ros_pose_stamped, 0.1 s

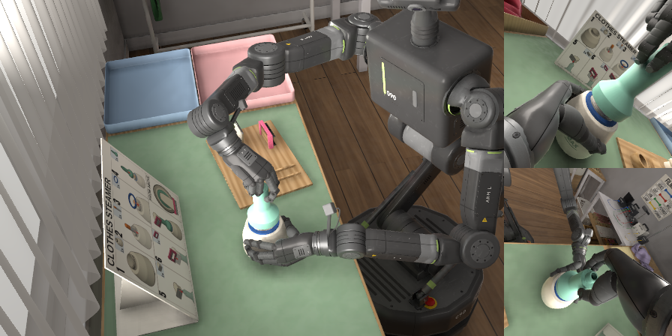R 576 28 203, -1 0 -100, -42 91 0, 35, tips 15 22 125, 24 72 125, 6 71 125, -10 41 58, -21 40 53. L 581 34 61, 17 -95 -25, -99 -17 -1, 96, tips 15 19 120, 21 -98 127, 4 -100 126, -12 -102 122, -28 -97 106. Base. Camera 1043 880 1192, -34 -64 -68, -83 54 -9
right_pose: {position: {x: 0.5760, y: 0.0278, z: 0.2029}, orientation: {x: 0.216, y: -0.976, z: 0.002, w: 0.004}}
right_gripper: {position: 0.0347}
right_thumb: {thumb_x: 0.0153, thumb_y: 0.0219, thumb_z: 0.1245}
right_index: {index_x: 0.0238, index_y: 0.0719, index_z: 0.1254}
right_middle: {middle_x: 0.0060, middle_y: 0.0712, middle_z: 0.1251}
right_ring: {ring_x: -0.0096, ring_y: 0.0415, ring_z: 0.0584}
right_little: {little_x: -0.0213, little_y: 0.0404, little_z: 0.0530}
left_pose: {position: {x: 0.5814, y: 0.0341, z: 0.0609}, orientation: {x: 0.603, y: -0.513, z: 0.471, w: 0.390}}
left_gripper: {position: 0.0960}
left_thumb: {thumb_x: 0.0152, thumb_y: 0.0188, thumb_z: 0.1198}
left_index: {index_x: 0.0209, index_y: -0.0984, index_z: 0.1265}
left_middle: {middle_x: 0.0038, middle_y: -0.1002, middle_z: 0.1265}
left_ring: {ring_x: -0.0124, ring_y: -0.1016, ring_z: 0.1221}
left_little: {little_x: -0.0276, little_y: -0.0966, little_z: 0.1063}
base: {forward: 0.0000, left: 0.0000, turn_left: 0.000}

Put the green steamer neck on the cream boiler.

right_pose: {position: {x: 0.5767, y: 0.0271, z: 0.1992}, orientation: {x: 0.215, y: -0.977, z: 0.002, w: 0.003}}
right_gripper: {position: 0.0197}
right_thumb: {thumb_x: 0.0153, thumb_y: 0.0258, thumb_z: 0.1241}
right_index: {index_x: 0.0236, index_y: 0.0699, index_z: 0.1255}
right_middle: {middle_x: 0.0060, middle_y: 0.0702, middle_z: 0.1252}
right_ring: {ring_x: -0.0096, ring_y: 0.0413, ring_z: 0.0606}
right_little: {little_x: -0.0214, little_y: 0.0399, little_z: 0.0556}
left_pose: {position: {x: 0.5821, y: 0.0355, z: 0.0582}, orientation: {x: 0.607, y: -0.511, z: 0.467, w: 0.391}}
left_gripper: {position: 0.0886}
left_thumb: {thumb_x: 0.0142, thumb_y: 0.0040, thumb_z: 0.1227}
left_index: {index_x: 0.0202, index_y: -0.0853, index_z: 0.1292}
left_middle: {middle_x: 0.0039, middle_y: -0.0928, middle_z: 0.1270}
left_ring: {ring_x: -0.0116, ring_y: -0.0966, ring_z: 0.1229}
left_little: {little_x: -0.0279, little_y: -0.0982, little_z: 0.1061}
base: {forward: 0.0000, left: -0.0002, turn_left: 0.000}
